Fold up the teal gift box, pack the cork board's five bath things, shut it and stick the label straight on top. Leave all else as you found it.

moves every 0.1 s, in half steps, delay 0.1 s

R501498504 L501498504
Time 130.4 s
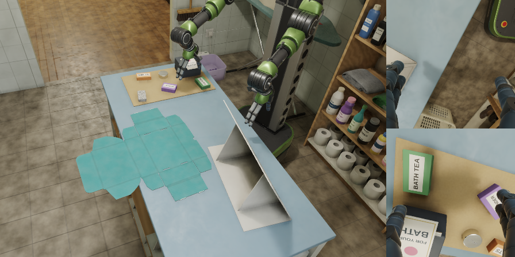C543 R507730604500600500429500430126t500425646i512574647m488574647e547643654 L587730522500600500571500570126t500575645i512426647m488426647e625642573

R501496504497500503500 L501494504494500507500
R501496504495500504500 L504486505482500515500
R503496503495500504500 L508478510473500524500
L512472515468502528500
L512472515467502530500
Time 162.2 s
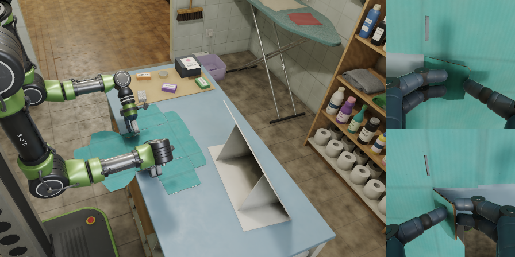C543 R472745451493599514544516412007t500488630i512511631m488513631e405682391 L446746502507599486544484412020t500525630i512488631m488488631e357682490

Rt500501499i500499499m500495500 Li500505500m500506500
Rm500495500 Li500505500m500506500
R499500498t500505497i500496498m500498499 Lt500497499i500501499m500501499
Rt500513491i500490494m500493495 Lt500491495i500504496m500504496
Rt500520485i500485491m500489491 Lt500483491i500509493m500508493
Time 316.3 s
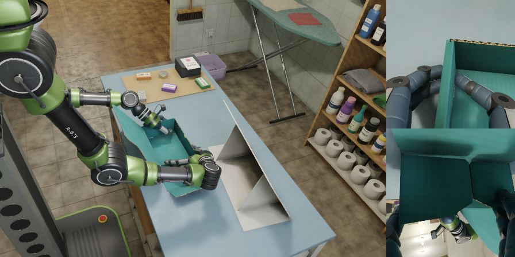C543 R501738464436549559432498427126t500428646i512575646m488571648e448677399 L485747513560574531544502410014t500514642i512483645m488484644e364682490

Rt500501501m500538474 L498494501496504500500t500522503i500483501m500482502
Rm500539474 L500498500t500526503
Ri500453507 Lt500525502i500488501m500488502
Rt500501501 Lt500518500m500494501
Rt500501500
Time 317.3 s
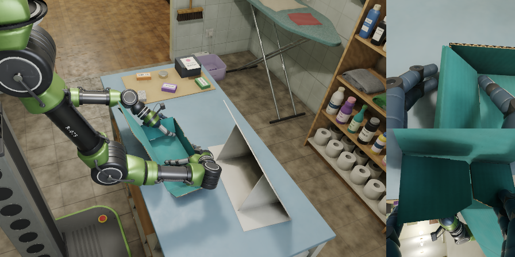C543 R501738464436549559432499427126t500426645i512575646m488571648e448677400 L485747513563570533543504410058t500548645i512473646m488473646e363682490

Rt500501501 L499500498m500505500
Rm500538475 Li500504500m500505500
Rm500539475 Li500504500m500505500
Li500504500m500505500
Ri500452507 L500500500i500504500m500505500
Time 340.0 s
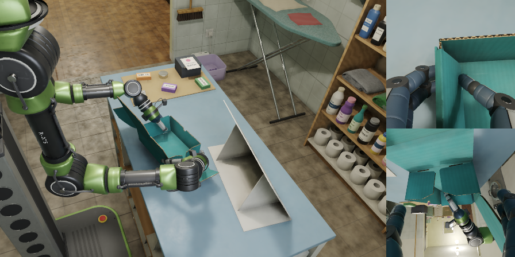C543 R503721446467562572409500458126t500424646i512574647m488576646e419682392 L480745512544587523546500411018t500518643i512481646m488485645e365682491

Rm500497501
L502498499502502499500
L509500501506508500500
R497496503497486493500t500505500i500495500m500499500 L515504500508516499500
R491490510491456476500 L520506501511520500500
R488486518487428460500t500511500i500489500 L520506503511520500500
R483488522482412449500t500511500i500489500 L521504505511520500500
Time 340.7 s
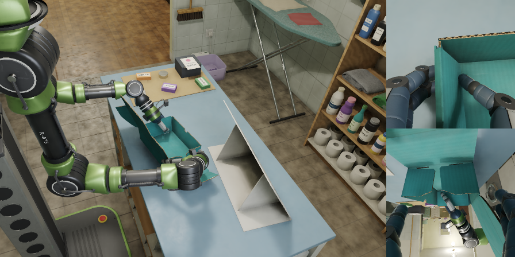C543 R502721446464564568413503451126t500428646i512570647m488574647e421682392 L482745513545586523540503409018t500518643i512481646m488485645e368682491

R481494523481406447500t500511499i500489499 L517506504509518501500
R478500521481406447500t500510499i500490499 L510506503
R476504520481404447500t500510499i500489499 L503506501
R478510520481404447500t500512500i500488500 L498504501502502499500
R478512520481404447500t500513500i500487500
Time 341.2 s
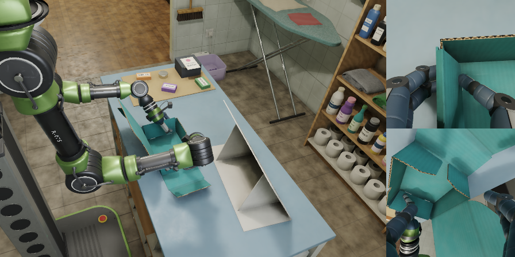C543 R498721450461588526473516405100t500446645i512552646m488574647e432681396 L486746513548585523531508405018t500518643i512482646m488485645e372682493

R478514520481406447500t500513500i500487500
R477514518484414453500t500512500i500488500
R478516515487430462500t500502500i500498500m500497501
R481514512492452475500t500512499i500492500m500486503
R488510507497474486500t500505500i500495500m500494500
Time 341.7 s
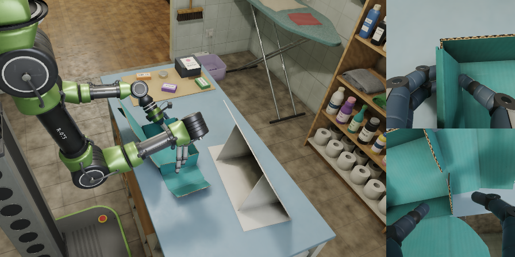C543 R495724453485599498532503405078t500461645i512537646m488573647e432681399 L486746513548585523531508405017t500518643i512482646m488485645e372682493

Ri500495500m500490499
Rm500494498
Rm500491499
Rm500490499
Rm500489500
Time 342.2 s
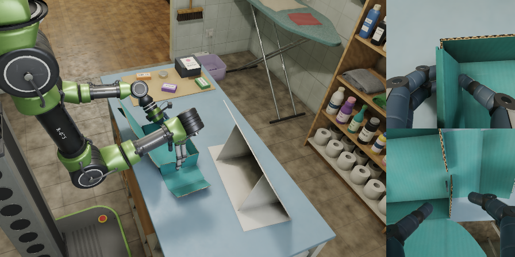C543 R494725454491600495543500410063t500466645i512533646m488559647e431681399 L486746513548585523531508405017t500518643i512482646m488485645e372682493

R497512499t500497500i500503500m500488500
R493542498500502500500m500488500
R490568497t500503500i500498500m500488500
R488582496t500504500m500488500
R489574498t500512500i500489500m500488500
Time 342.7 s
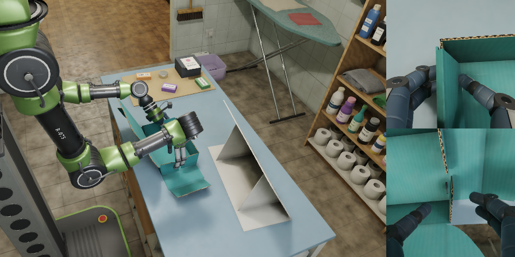C543 R493731453491599495542500409057t500464645i512535646m488542647e430681399 L486746513548585523531508405017t500518643i512482646m488485645e372682493

R491556499500500500500t500507500i500490500m500488500
R492534501i500495500m500488500
Rt500503500i500496500m500495500
Rt500503500m500495500
Rt500506499i500495499m500496499
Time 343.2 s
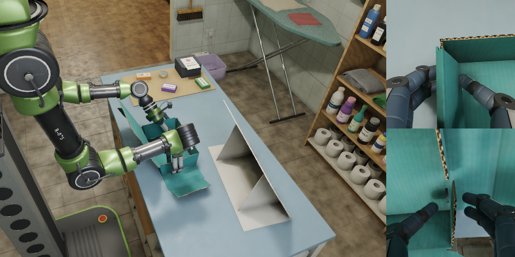C543 R491742453490599495542500409035t500473645i512525646m488526647e429681398 L486746513548585523531508405017t500518643i512482646m488485645e372682493

Rt500502500i500498500m500497500
Rt500504500i500496500m500495500
Rt500504501i500496501
Rm500495500
Rt500505500i500495500m500495500
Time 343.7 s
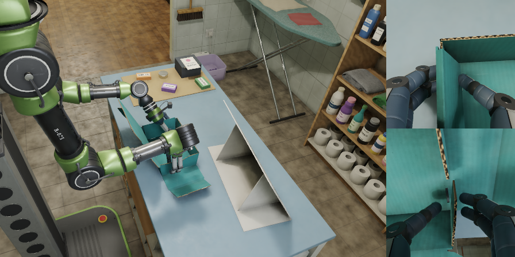C543 R491742453491599495542500409025t500479645i512520646m488521647e429681398 L486746513548585523531508405017t500518643i512482646m488485645e372682493

Rt500505500i500494500m500495500
Rt500506500i500494500m500495500
Rt500505500i500495500m500495500
Rt500505500i500494500m500495500
Rt500505500i500494500m500495500
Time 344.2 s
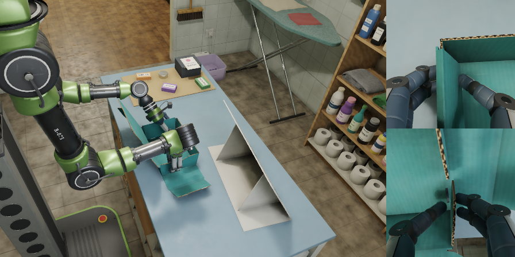C543 R491742453491599495542500409010t500486646i512513647m488514647e428681398 L486746513548585523531509405017t500518643i512482646m488485645e372682493

Rt500505500i500494500m500495500
Rt500505500i500494500m500495500
Rt500501500i500499499m500495500 Lt500475488i500524489
Rt500503499i500497499m500497500
Rt500514493i500488494m500491496
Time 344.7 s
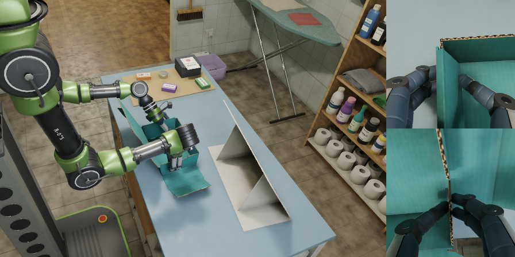C543 R491742453491599495542500409000t500491646i512508648m488508647e428681398 L486746513548585523531509405017t500518643i512482646m488485645e372682493

Rt500525485i500479490m500483491
Rt500531479i500473485m500477486
Rm500478487
R500498500
R501500502499500503500t500529481
R502504506497500508500
R505506507495500510500
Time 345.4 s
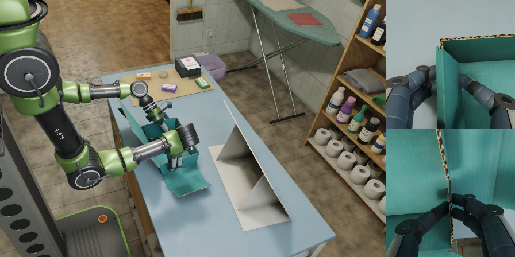C543 R491742454490599495542500409000t500493645i512507647m488506646e429681398 L486746513548585523531508405017t500518643i512482645m488485645e372682493

R507508506495500510500
R508510503495500509500 L497502499
R508512503497500508500
hold
R503510501
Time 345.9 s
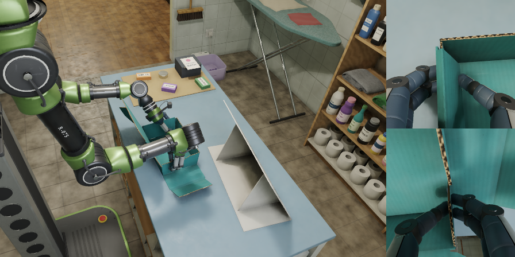C543 R493743455484598492542499409000t500494644i512507646m488507646e434680401 L485747514548585523531509405017t500518643i512482645m488486644e372682493

hold
hold
L495498498491486499500t500480491i500520491m500516493
L495496498481472497500t500492497i500508497m500506498
L493496498483472496500t500501500i500499500m500500501
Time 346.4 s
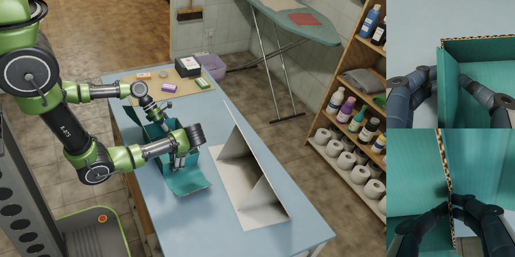C543 R493744455483598491543500409000t500494644i512507646m488507646e435680402 L485746513547585523534507406017t500518643i512482645m488485645e372682493

L495498498491484495500t500500501i500501501
L496500500499494496500t500487496i500510497m500512496
L496502501t500475489i500519493m500521491
Lt500472485i500522490m500524488
L498500501t500474486i500522491m500524489
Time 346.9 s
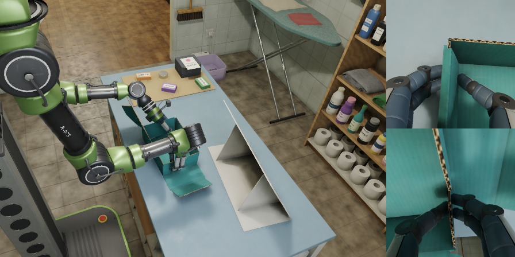C543 R493744455483598491542500409000t500494644i512507646m488507646e435680402 L485746514547585523543501410013t500515643i512485645m488485645e370682492

Lt500477488m500523490
hold
Lm500521491
hold
Rt500528482m500476487
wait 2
L499500498502500499500
L499502498503500501500
L497506499505500502500
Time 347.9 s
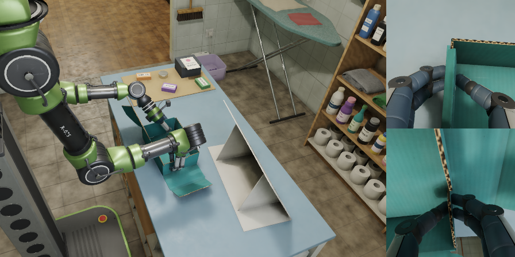C543 R493744455483598491543500410000t500494644i512507646m488507646e435680402 L484747514547585524544501410008t500513642i512487644m488488644e370682492

L497508499
L499510498
L499512498
hold
hold
